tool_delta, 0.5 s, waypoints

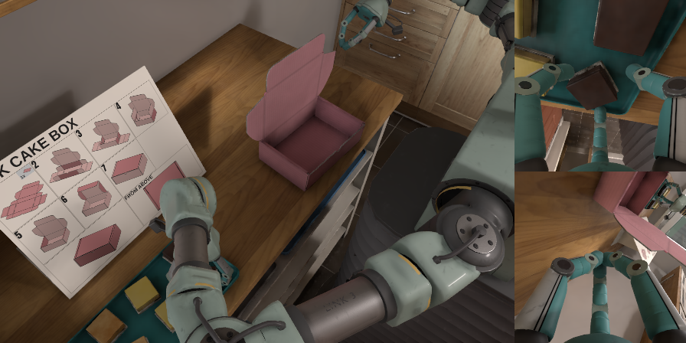R 256 672 987, -60 59 -55, -43 -81 -39, 0, tips 0 -3 146, 2 7 147, -8 4 146. L -107 794 363, 1 100 -7, -9 7 99, 71, tips 0 44 147, 38 -22 147, -38 -22 147. Base. Camera 1686, 1 78 62, 100 -1 0

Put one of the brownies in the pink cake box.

R501500499500500500533t500523484i472479473m529484475 L500500501500500500475t500487500i490507500m511506500 B501500500
